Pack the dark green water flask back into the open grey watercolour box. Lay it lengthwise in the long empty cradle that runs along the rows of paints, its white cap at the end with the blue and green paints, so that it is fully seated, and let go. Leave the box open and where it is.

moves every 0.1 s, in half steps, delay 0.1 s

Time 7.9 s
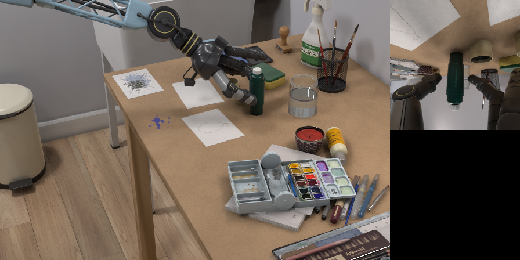C533 R527705611579558479525500597061t500457676i530624658m500541678r470625657e363628617

Rt500505500m500495500
Rt500505500m500494500
Rt500505500m500494500
Rt500506500m500494500
Rt500506500m500494500
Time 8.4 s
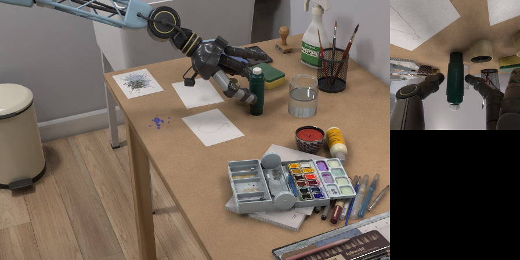C533 R527705611579558479525500597046t500463676i530624658m500533678r470625657e363628617

Rt500506500m500494500
Rt500506500m500494500
Rt500506500m500498500
Rt500506498i500499500m500490497r500498501
Rt500513495i500497503m500478491r500495505
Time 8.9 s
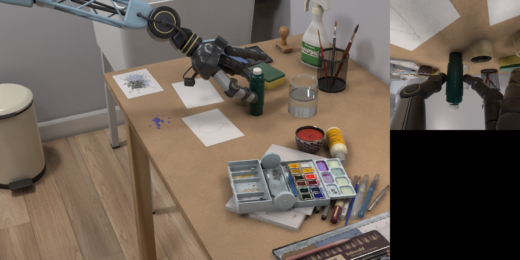C533 R527705611579558479525500597036t500470677i530624658m500529679r470625657e363628617

Rt500521492i500493506m500466485r500493506
R500494500t500521492i500492506m500466486r500492506
R500480500t500522492i500491507r500492506
R500466500i500493505r500492506
R500454500i500493505r500492505
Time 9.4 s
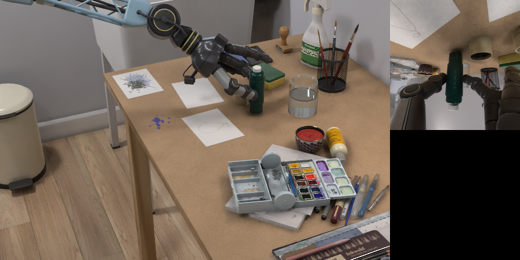C533 R527702611579558479525500597032t500471676i530613667m500526677r470614665e362627617

R499446497i500496503r500492505
R502440494i500496503r500492505
R502442489i500498501r500492505
R502450489i500499500r500492505
R500462493
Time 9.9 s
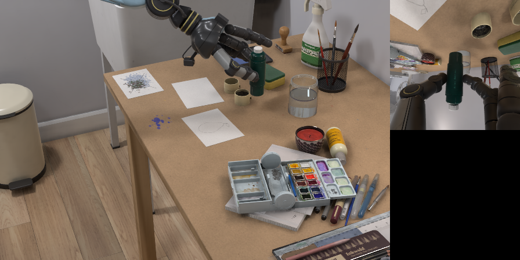C533 R527688609579558480525500597032t500471676i530606671m500526678r470603673e362615617

R499480494i500498501r500496502
Ri500494503
hold
hold
R501486487506506506500i500495502r500499500
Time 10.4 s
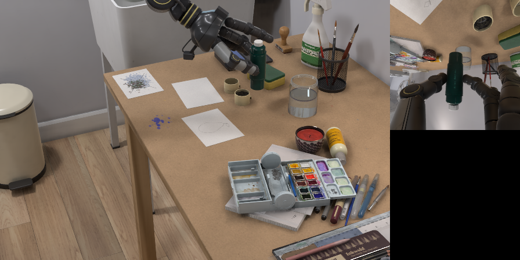C533 R527684608579558479525500597032t500471676i530601673m500526678r470597676e362610617

R503476469516512512500e529440485
R507470452523516517500i500495502r500499500e545414474
R509474444525516521500i500496502r500498500e556408465
R509478444526518522500e560410458
R508482443528518523500e561418453
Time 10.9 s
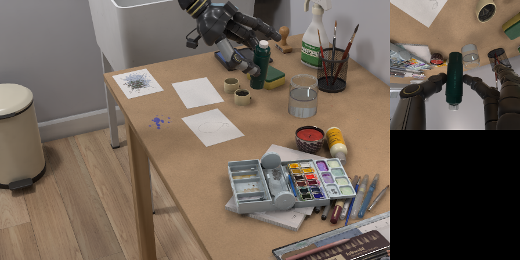C533 R528679599568571481537489592032t500471676i530595676m500526678r470595676e370595613

R507486441528518523500
R508488439526518522500
R508486439526518522500
R507486438526518522500
R505490437526518522500e560454439
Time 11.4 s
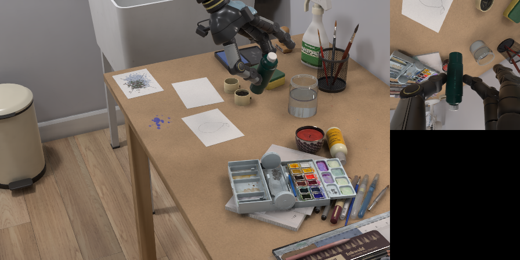C533 R530676583551586490555476580032t500471676i530594677m500526677r470594676e385577599

R504498438528518523500e560466439
R507498438528518523500
R508500436526518522500
R507502433526518522500
R505508437528518523500e564490429
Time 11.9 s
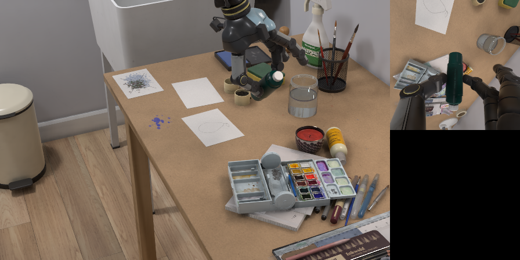C533 R531676567533594505572471563032t500471676i530594677m500526677r470594676e401567583

R508508436526518522500
R508512436526516522500
R508514436526516522500
R508514436528518523500
R508514439528518523500e560520422
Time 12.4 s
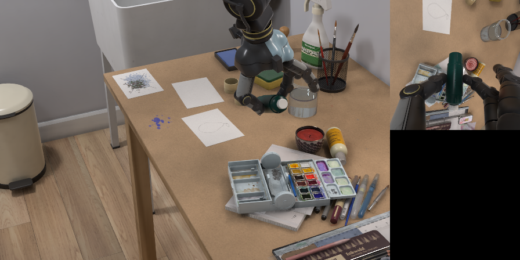C533 R532679551516596524586474543032t500471676i530594677m500526677r470594676e417565564

R508516439526518522500e556526424
R507522441528518520500e553528420
R506530442528518520500e554534416
R506534442526518522500e551542416
R506536447526518522500e547548419
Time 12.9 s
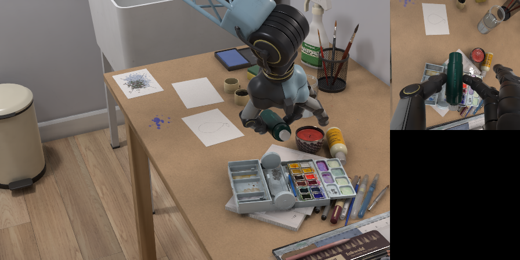C533 R534684536504589545596484523032t500471676i530594677m500526677r470594676e431572543

R503538454523514517500
R502538463517510511500
R501538472510506506500
R501536477
R499524487
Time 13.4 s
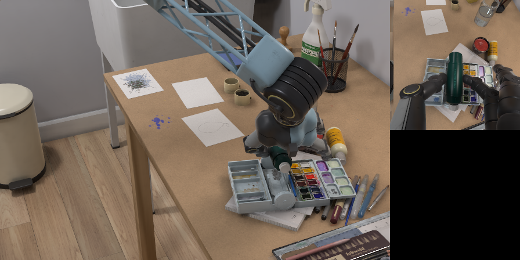C533 R535694526499582558599493511032t500471676i530594677m500526677r470594676e440583527

hold
hold
hold
R502512501
R501522503
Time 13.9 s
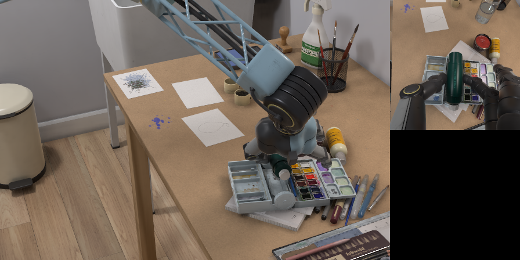C533 R535696525499582558599493511032t500471676i530594677m500526677r470594676e441585525

R501528503500502500500
R501524503e504518505
R499520502
R499518502
R498514499
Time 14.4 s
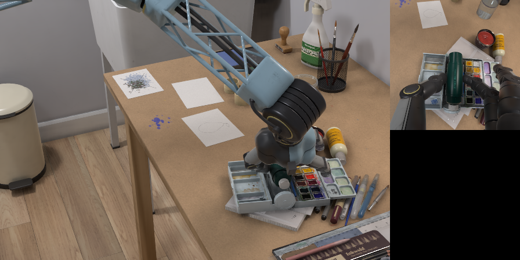C533 R535703525500582558599493510032t500471676i530594677m500526677r470594676e442589526

R499512497
hold
hold
hold
hold
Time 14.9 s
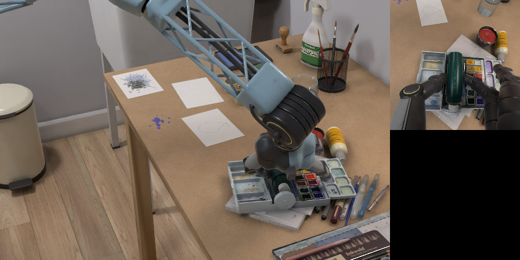C533 R535705525500582558599493510032t500471676i530594677m500526677r470594676e443590525

Rt500517494m500475491
Rt500506499m500491498
Rt500499500m500500501
Rm500500499
Rm500500499
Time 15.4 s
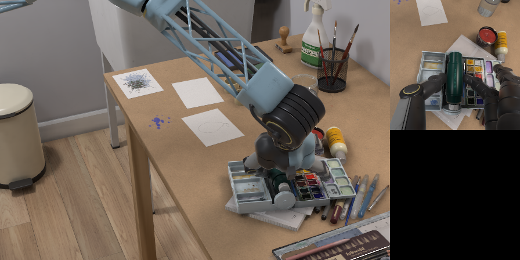C533 R535705525500582558599493510035t500469676i530594677m500527679r470594676e443590525

Rt500499500m500500499
Rt500497500i500504498m500503500r500504498
Rt500496500m500505500
hold
Ri500513493r500512494
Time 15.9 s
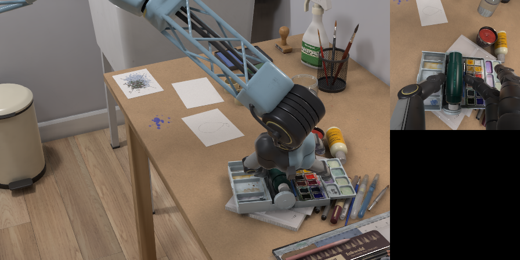C533 R535705525500582558599493510042t500466676i530597675m500531678r470597674e443590525

R500498500i500517490m500501500r500515492
R500488500i500516490r500520488
R499478502i500515489
R501472506i500512491r500512491
R502474508i500509493r500507494
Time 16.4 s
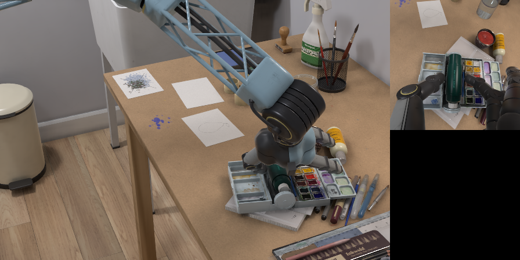C533 R535702525500581558599493510045t500465676i530617663m500533678r470618662e442589526

R501484506r500505496
hold
Ri500501499r500501499
hold
Rt500502500m500499500
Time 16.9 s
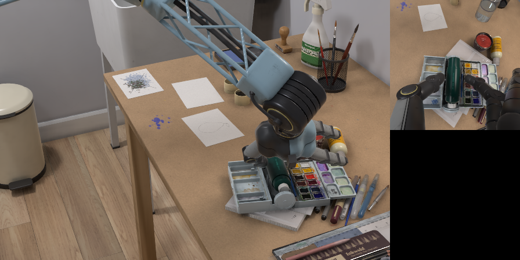C533 R535699526500582558599493510045t500465676i530624657m500533678r470624658e442586526

R499498509t500506500m500495500r500502498
R495498518t500509500m500492500
R495500526t500511500m500489500e494498520
R495502526t500504499i500499501m500496499e496502521
R497506519t500510497i500495504m500485496r500501499
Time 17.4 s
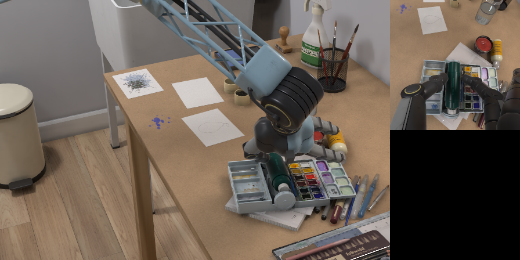C533 R534699530500581558599493510028t500473676i530625657m500524678r470621660e441586528

R498506511t500502500i500500499m500499500r500504497
R500506504t500502500i500501499m500498500
R499508502t500508498i500498502m500490497r500501499
R499510502t500499500i500502499m500502501r500502498
R499510502t500503499i500498502m500496499r500498502
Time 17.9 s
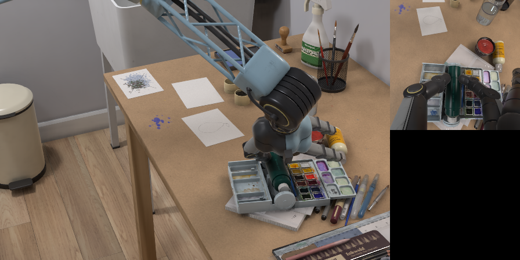C533 R534701533500582558599493510013t500480675i530623659m500515676r470623658e441587530

R500510500i500494505m500501501r500494505
R500508500t500498502i500501499m500504502r500501499
R500508500t500497502
R500506500
R500506500t500498501
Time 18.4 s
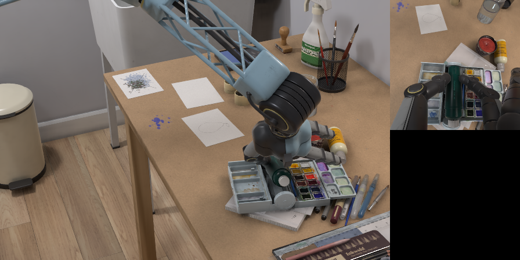C533 R534703533500582558599493510019t500478676i530623658m500520678r470623658e441588530

R500508500
R500510500
R500510500
R500510500
R501512503
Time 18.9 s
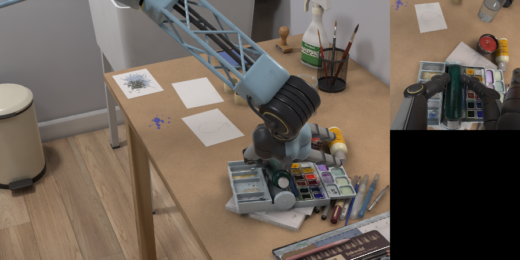C533 R534705533500582558599493510021t500476676i530624657m500521678r470624657e441589530

R501514503
R500512500t500501500
hold
Rt500499500
hold
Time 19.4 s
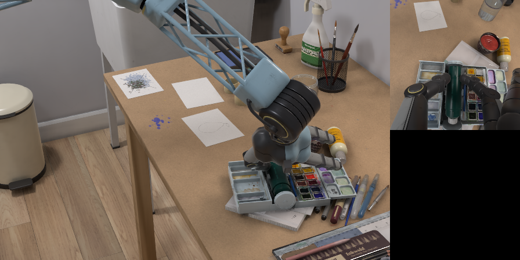C533 R534707533500581558599493510020t500478676i530624657m500521678r470624657e442590529

Rm500499499
R500504500t500497500m500500499
R500490500t500493500m500505499
R498470499t500488501m500509500e493480507
R492448497t500485500m500512500e488464511
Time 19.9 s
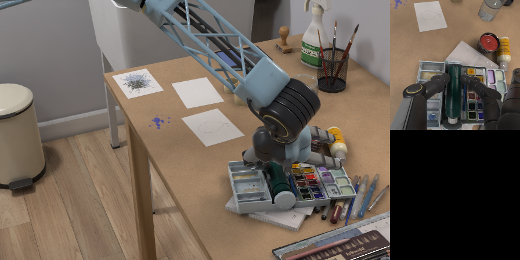C533 R534706533500581558599493510025t500475676i530624657m500523677r470624657e442590529

R485434498t500488500m500512501e485452512
R478424490t500489500m500511501e479438510
R468420484t500491500m500510500e476432508
R461426482m500507500e474434507
R459440483e474442507
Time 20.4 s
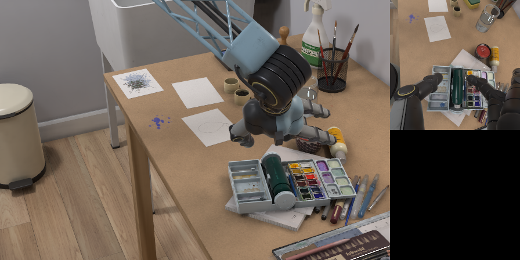C533 R528687530501581558599492510058t500458676i530624657m500540678r470624657e437576532

R462454485
R469464489
R483480494
hold
hold
